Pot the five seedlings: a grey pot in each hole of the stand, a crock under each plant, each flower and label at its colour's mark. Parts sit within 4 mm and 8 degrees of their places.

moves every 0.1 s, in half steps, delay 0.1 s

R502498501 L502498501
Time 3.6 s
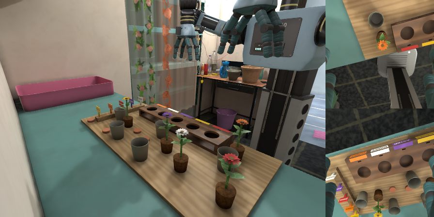C521 R528516449500600500544500410112t519434631i519566631m481566631r481434631e544465524 L552505355500600500456500590112t519566631i519434631m481434631r481566631e626463339

B502498502
B509491507
B518483515
B528474522
L491502505 B535467528
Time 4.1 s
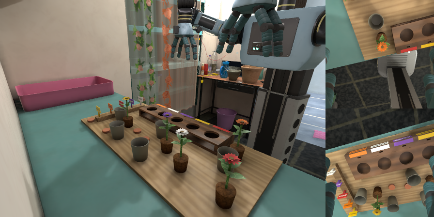C521 R521515447500600500547500412112t519434631i519566631m481566631r481434631e533465522 L549505353500600500453500588112t519566631i519434631m481434631r481566631e622463341

B542461533
B547457538
B550454540
B551454541
B550455539
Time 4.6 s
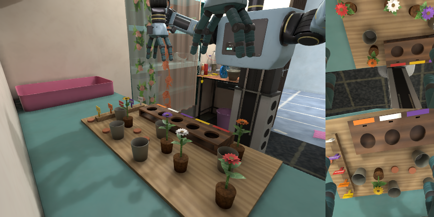C521 R491516439500600500558500419112t519434631i519566631m481566631r481434631e494465515 L531505350500600500442500581112t519566631i519434631m481434631r481566631e606463347

B547457537
B542461533
R506498502 B535468529
B527475522
B518483515
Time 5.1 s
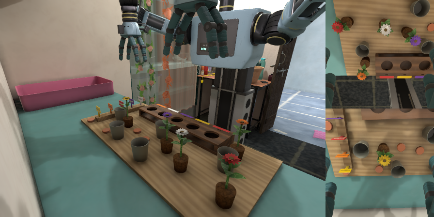C521 R466516429501600500567500426112t519434631i519566631m481566631r481434631e463465505 L516505345501600500433500574112t519566631i519434631m481434631r481566631e593463350

B509491507
hold
hold
hold
hold
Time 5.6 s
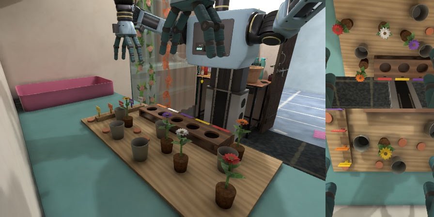C521 R465515428500600500568500427112t519434631i519566631m481566631r481434631e459465504 L516505344500600500432500573112t519566631i519434631m481434631r481566631e591463351

hold
hold
hold
hold
R499502507500486500500t500509500i500491500m500491500r500509500 L498518522500496500500t500490500i500510500m500510500r500490500
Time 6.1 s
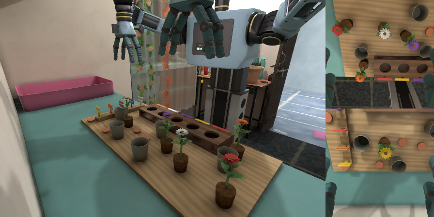C521 R465516428500600500568500427112t519434631i519566631m481566631r481434631e459465504 L516505344500600500432500573112t519566631i519434631m481434631r481566631e591463351

R491506511500468500500t500512500i500488500m500488500r500512500 L490540543500492500500t500488500i500512500m500512500r500488500
R485510519500446500500t500511500i500489500m500489500r500511500 L481570574500488500500t500489500i500512500m500512500r500488500
R480512525500432500500t500511499i500490499m500490499r500510499 L476586593500484500500t500489500i500511500m500511500r500489500
R478512528500424500500t500511500i500489500m500489500r500511500 L472598608500482500500t500489500i500511500m500511500r500489500
R477512530500420500500t500511500i500489500m500489500r500511500 L471602612502480501500t500489500i500511500m500511500r500489500
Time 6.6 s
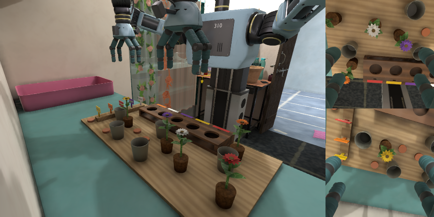C521 R462518431500600500590500456083t519451631i519551631m481551631r481449631e458468508 L512519358501600500426501567083t519549631i519450631m481450631r481550631e588466350

R477512530500418500500t500512500i500488500m500488500r500512500 L470606614500478503500t500489500i500511500m500511500r500489500
R478514528502418501500t500505500i500490500m500490500r500510500 L473606613502478501500t500500499i500500499m500500499r500500499e442522513
R478514528500418503500t500505500i500496500m500496500r500504500 L473608613502480501500t500494500i500510500m500510500r500490500
R478514528499418502500t500501500i500500499m500500499r500500499 L473606613502480501500t500496500i500504500m500504500r500496500
R480514530500418500500t500506499i500494499m500494499r500506499e503510525 L474608609500480503500t500495500
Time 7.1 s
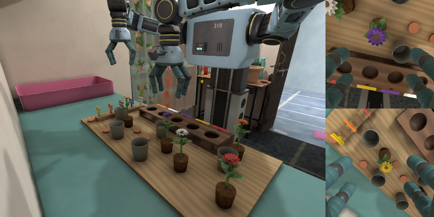C521 R456521437500600500599500513062t519462631i519540631m481540631r481460631e458473513 L505541381501600500417501555062t519539631i519461631m481461631r481539631e574471353

R478512528500420500500t500501500i500497500m500497500r500503500 L476606600500482503500t500495499i500508499m500508499r500492499
R478512528502420501500t500505500i500492500m500492500r500508500 L483594578500486503500t500487498i500520497m500520497r500480497
R478512528502418501500t500499500i500500501m500500501r500500501 L490578553t500501500i500501500m500501500r500499500
R479514527502418501500t500499500i500501500m500501500r500499500 L495548526
R479514527500418500500 L500524510502498501500t500507501i500490501m500490501r500510501
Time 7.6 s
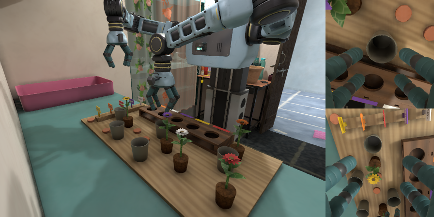C521 R451524443500600500575500566055t519464631i519535631m481535631r481465631e459476519 L501560396500600499412501547050t519534631i519469631m481469631r481531631e562479359

R481512528500418500500 L503506502502498501500
R480512530499418502500
R480512530499418502500
R478514528500418500500
R479512527500418500500
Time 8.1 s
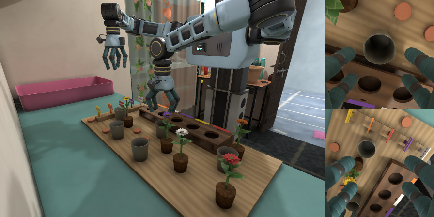C521 R446527449500600500525500597057t519463631i519537631m481537631r481463631e460479524 L501561397500600500412500547057t519537631i519463631m481463631r481537631e562479359

R479512527502418501500e507504518
R479512527500418503500
R478512528500418503500
R478512528500418500500
R478514528500420500500
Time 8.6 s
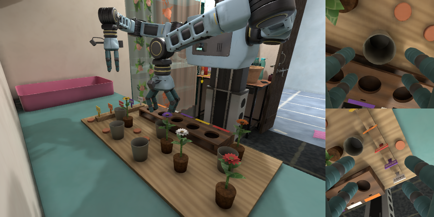C521 R441530455500600500466500594057t519463631i519537631m481537631r481463631e461481528 L501561397500600500412500547057t519537631i519463631m481463631r481537631e562479359

R479514527500418500500
R479514527500418500500
R479512527500418500500
R479510527502422501500
R483510522502434501500
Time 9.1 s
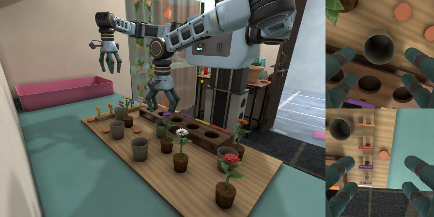C521 R436533461500600500419500559057t519463631i519537631m481537631r481463631e463483532 L501561397500600500412500547057t519537631i519463631m481463631r481537631e562479359

R488508519500450500500
R494504511500470500500
hold
hold
hold
